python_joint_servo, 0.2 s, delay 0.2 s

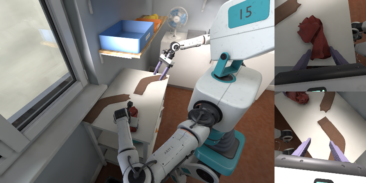R joints 115 49 -117 101 -62 53 -27, 515 -143 902, 18 46 -87, 93 -37 0, 79. L joints 83 86 -94 121 -85 59 -29, 397 302 804, 21 -36 -91, -87 -50 -1, 78. Torso joints 270. Base. Camera 6 631 1545, 52 -54 -66, -73 -68 -2
right.servo_j([1.999, 0.854, -2.039, 1.756, -1.089, 0.920, -0.477])
right.gripper.move(0.079)
left.servo_j([1.449, 1.503, -1.637, 2.112, -1.477, 1.030, -0.505])
left.gripper.move(0.078)
torso.move(0.270)
base.move(0.000, 0.000, 0.000)

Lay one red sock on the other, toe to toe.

left.servo_j([1.436, 1.499, -1.645, 2.109, -1.487, 1.013, -0.507])
left.gripper.move(0.088)
